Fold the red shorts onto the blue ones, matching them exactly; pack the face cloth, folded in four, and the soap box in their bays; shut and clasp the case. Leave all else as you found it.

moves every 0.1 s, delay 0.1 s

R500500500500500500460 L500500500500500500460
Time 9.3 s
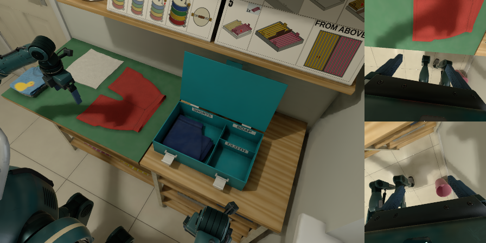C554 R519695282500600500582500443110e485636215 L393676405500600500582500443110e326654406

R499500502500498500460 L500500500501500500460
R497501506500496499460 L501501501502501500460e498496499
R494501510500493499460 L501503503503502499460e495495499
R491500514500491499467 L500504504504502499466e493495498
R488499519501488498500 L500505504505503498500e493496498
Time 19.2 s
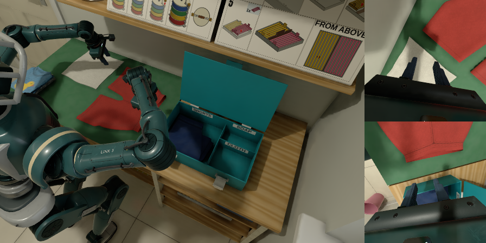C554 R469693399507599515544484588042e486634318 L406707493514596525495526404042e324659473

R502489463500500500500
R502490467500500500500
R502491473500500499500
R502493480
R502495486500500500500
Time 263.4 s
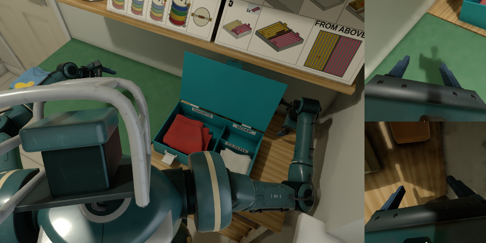C554 R611711400501594534542469585110e589677314 L428695442560569541511543411077e365656350

R493504508497499513500
R490505509498498514500
R488505510498498513500
R486505510499498513500
R484505510500499513500
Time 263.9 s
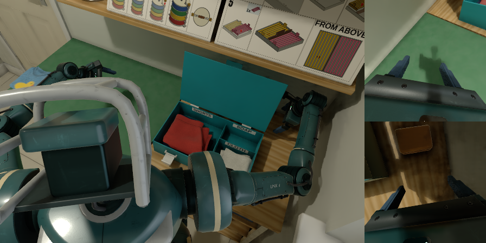C554 R607713405478593528545484588110e587675324 L428695442560569541511543411077e365656350

R483506509501499513500
R483507509502499513500
R482508510503500513500
R481507510503500513500
R483506509503500511500
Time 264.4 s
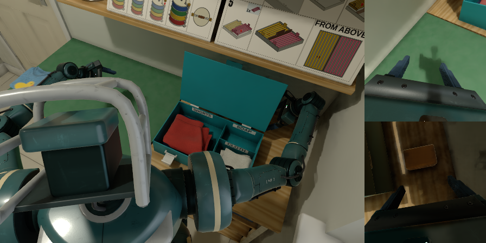C554 R598717410456584530547493588110e582678331 L428695442560569541511543411077e365656350

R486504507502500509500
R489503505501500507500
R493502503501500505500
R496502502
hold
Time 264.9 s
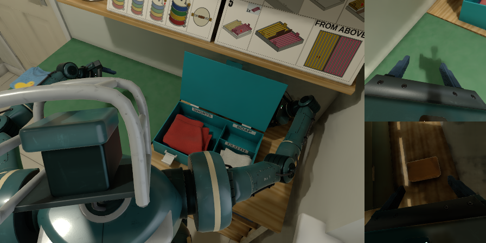C554 R591718413444576532547497588110e580680333 L428695442560569541511543411077e365656350

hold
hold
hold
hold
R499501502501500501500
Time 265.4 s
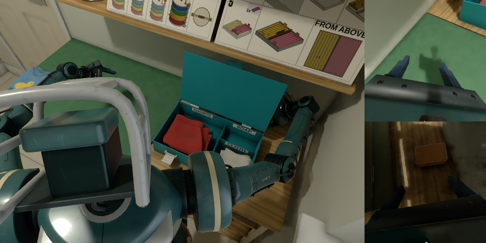C554 R591719413444576532547497588110e580680333 L428695442560569541511543411077e365656350

R498503504
R497504506502501502500
R496504508502502503500
R494506510503503505500
R493507512504503506500
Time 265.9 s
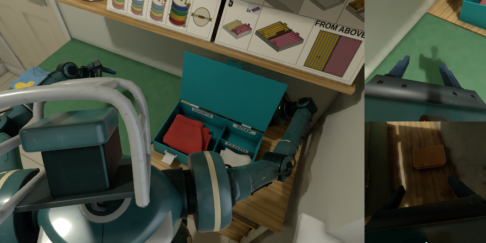C554 R589721417441572536550496587110e578680335 L428695442560569541511543411077e365656350

R492508511504502506500
R491507510503502505500
R491507509503502505500
R493506508503501504500
R495506506503501504500
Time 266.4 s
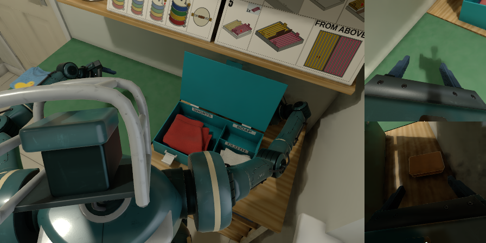C554 R585724422436564543553496585110e575682339 L428695442560569541511543411077e365656350

R497504503
R499502501
R500500500500500500500
R500500500
hold
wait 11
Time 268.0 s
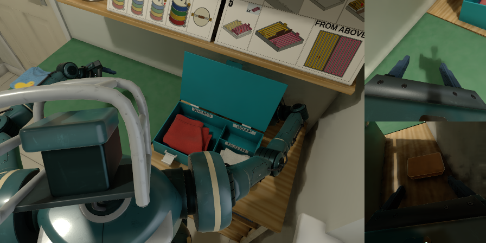C554 R584725422435562544553496584110e574682340 L428695442560569541511543411077e365656350

Re504497498
Re508494496
Re510492494
Re510492495
Re509491496
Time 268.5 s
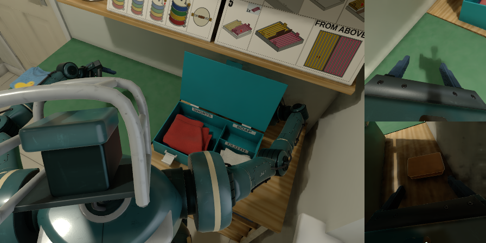C554 R584726422435562544553496585110e578679338 L428695442560569541511543411077e365656350

Re509491496
Re508491497
Re508491498
Re507490499
Re507489499
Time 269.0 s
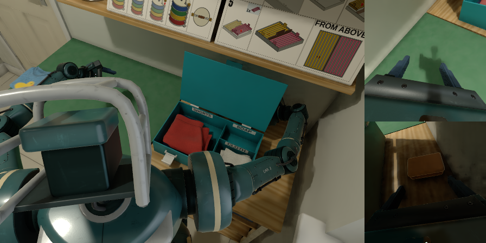C554 R584725423435562544553496584110e582674336 L428695442560569541511543411077e365656350

Re506489500
Re505491500
hold
hold
hold
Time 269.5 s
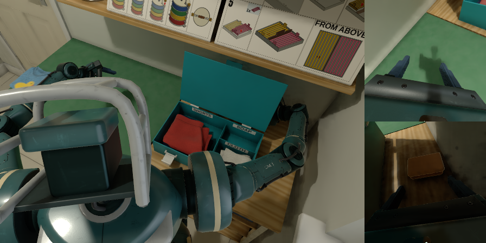C554 R584725423435562544553496584110e584670336 L428695442560569541511543411077e365656350

hold
R499500501500500501500
R498500502
R498500503
R498500503500500501500
R497500504
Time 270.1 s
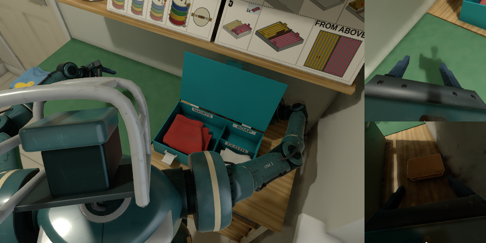C554 R584725423434561544553497584110e583671337 L428695442560569541511543411077e365656350

R496500504500500501500
R496500504
R496500504500501502500
R496500505
R496499505500500501500
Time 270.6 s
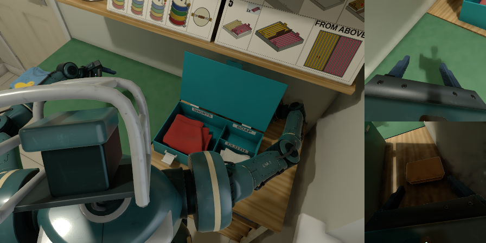C554 R581725426433559545554498584110e581671340 L428695442560569541511543411077e365656350

R497499504500500501500
R498500503
hold
R499500501
hold
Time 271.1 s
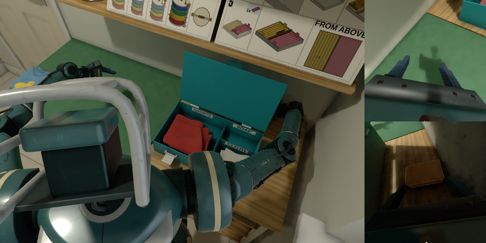C554 R580725427432558545554499584110e580671342 L428695442560569541511543411077e365656350

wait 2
R499500501
R498501502
R497501502
R497500502
R497500503
R496500504
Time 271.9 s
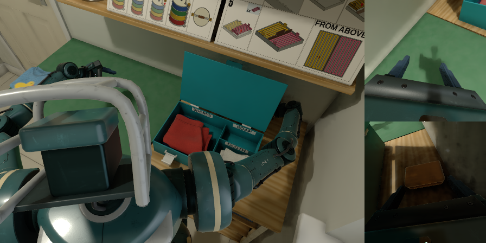C554 R579725428432559545554499584110e579672342 L428695442560569541511543411077e365656350

R495500503499500500500
R495500503
R495500503
R495501503
R495501503
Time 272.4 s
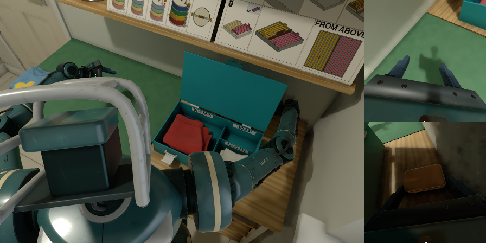C554 R576725430432559544554499584110e579672343 L428695442560569541511543411077e365656350

R495501503
R496500503
R496500503
R496500503
R497500503
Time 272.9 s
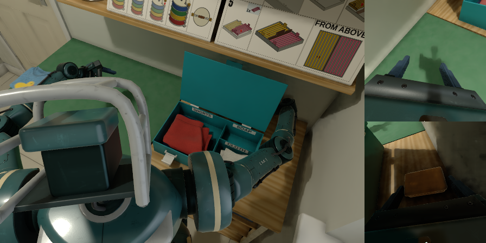C554 R574726431432559544554499584110e578672344 L428695442560569541511543411077e365656350

hold
hold
hold
R500499500500500500494
hold
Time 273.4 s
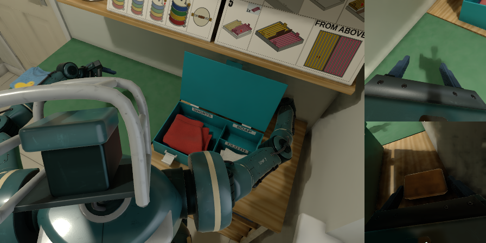C554 R573726432432559544554499584109e577672344 L428695442560569541511543411077e365656350

R500500500500500500494
hold
R500500500500500500494
hold
R500500500500500500494
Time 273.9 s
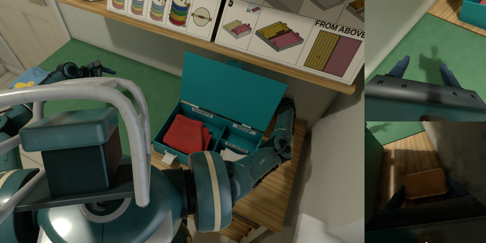C554 R573726432432559544554499584098e577672344 L428695442560569541511543411077e365656350

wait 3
R501500498500500500508
R503499496499500499500
R506499493498500498500
R508499491498499497500
R510500489498499497500
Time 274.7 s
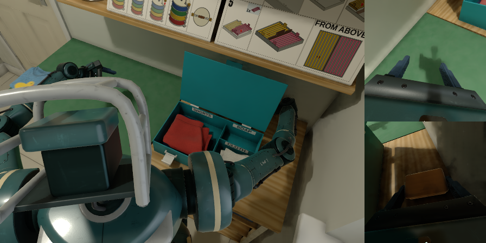C554 R576725429434562543554500584098e580672341 L428695442560569541511543411077e365656350

R513501488498499497500
R513501487497499496500e510492492
R514501487496499494500
R513501487495499493500
R513501486495498492500
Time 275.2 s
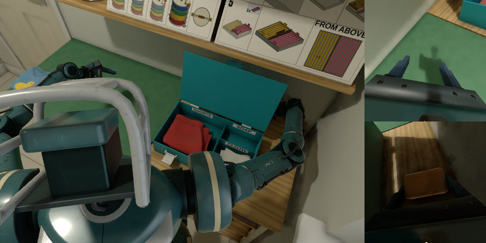C554 R582725423439569538552499585098e584668337 L428695442560569541511543411077e365657350

R513502486495498491500
R514501488495498491500
R513501489495498491500
R512501489495499491500
R512501488495499491500
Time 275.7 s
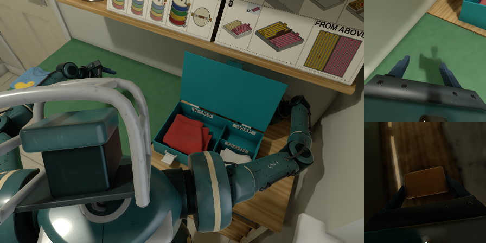C554 R589726417449581529550500587098e588664333 L428695442560569541511543411077e365656350

R512501489495498491500
R512502490495498491500
R512502490495498490500
R512501491495499490500
R513501491495499490500
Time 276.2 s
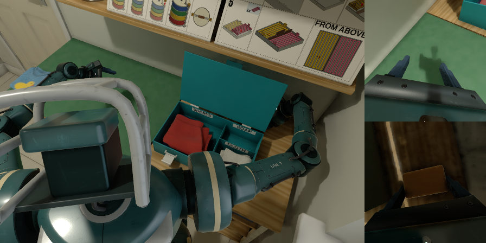C554 R595726411461590521547499588098e590661332 L428695442560569541511543411077e365657350

R513501492495499491500
R513501492495498491500
R511501493496498492500
R508501494497499493500
R506501496497500494500
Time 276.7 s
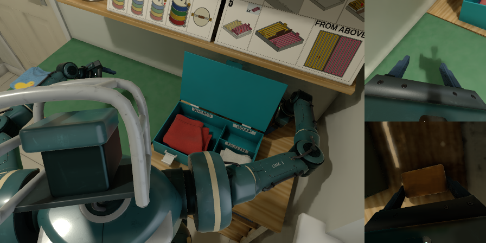C554 R601726407476596512545500589098e591658331 L428695442560569541511543411077e365657350

R504501498498499496500
R502501499499499497500
hold
hold
R500501499500500500504
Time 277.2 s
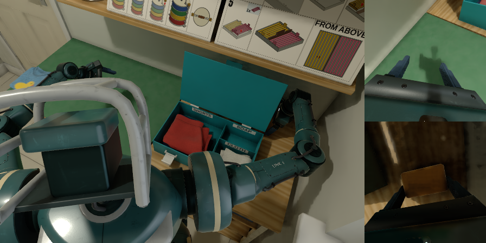C554 R603726406480597511545499590098e591657331 L428695442560569541511543411077e365656350

hold
R500501500
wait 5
Re498507499
Re497513499
Re496515498
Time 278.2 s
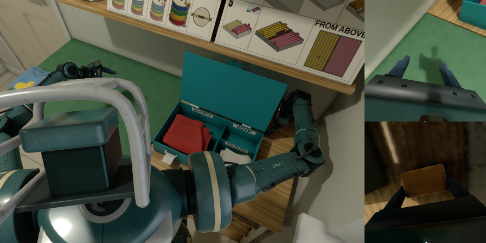C554 R602726406480597510544500590098e591660330 L428695442560569541511543411077e365656350

Re495516499
Re494517500
Re493518501
Re492518502
Re490518503
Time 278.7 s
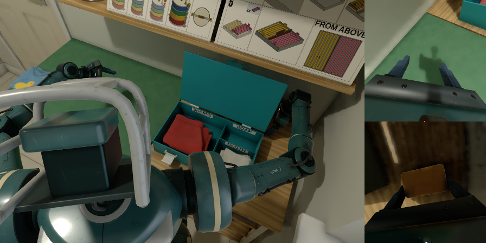C554 R603726406480597510545500590098e587669330 L428695442560569541511543411077e365656350

Re489519504
Re488519505
Re487518506
Re485517508
Re484516509
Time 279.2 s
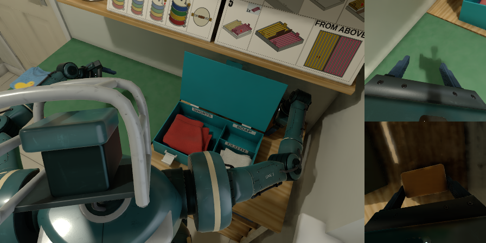C554 R603726406480597511545500590098e581678333 L428695442560569541511543411077e365656350

Re484515510
Re483513511
Re486510510
hold
hold
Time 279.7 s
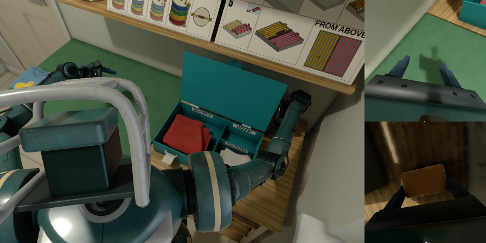C554 R603726406480597511545500589098e574684338 L428695442560569541511544411077e365656350

hold
R502499499501500499500
R504496498501500498500
R507492496502500497500
R509489495502500496500
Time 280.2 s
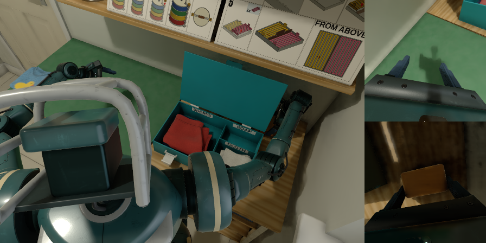C554 R604725406481598511545498589098e574684337 L428695442560569541511543411077e365656350

R510486493503500495500
R511484493503500495500
R511484492505500494500
R510484492507500492500
R509484493509500491500
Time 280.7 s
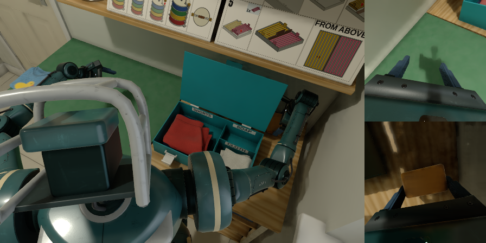C554 R610717401493598520544485589098e578686328 L428695442560569541511543411077e365656350

R507483493510501490500
R503485492510501491500
R500487491510501491500
R498489489510501492500
R496490487510501492500
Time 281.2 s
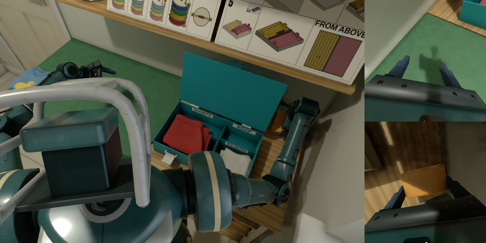C554 R611710397508593536541463584098e577691319 L428695442560569541511543411077e365656350

R495492488508501493500
R496493489507501495500
R497494492505501497500
R498496493503500498500
hold
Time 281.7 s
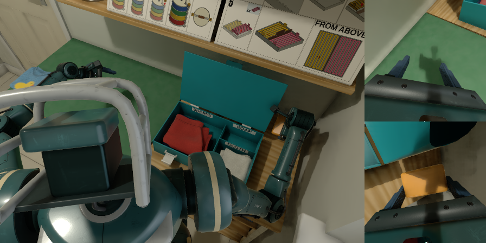C554 R609706391518586548538449577098e572699308 L428695442560569541511543411077e365656350

R499499499501500499500
R500500500
hold
R500500500
R499500501
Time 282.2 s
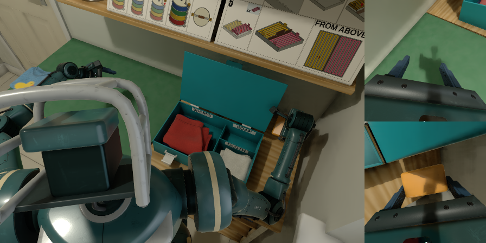C554 R609706391519585549538448577098e571699307 L428695442560569541511543411077e365656350

R499500503 B500501498
R499499504500499500500 B501502496
R499499505 B501503494
R498500507500498500500 B501503493
R498500508500498500500e499500507 B501504491
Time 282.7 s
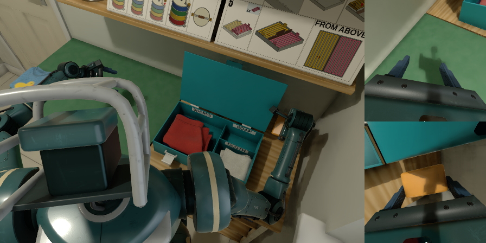C554 R609706391519585549537448577098e571698307 L429695442560569540509543410077e365656352

R497499509500498500500 B502505490
R497499510500498500500 B502506489
R497499512500497500500 B502506487
R496500513500497500500 B502507485
R496500514501497500500 B502508484
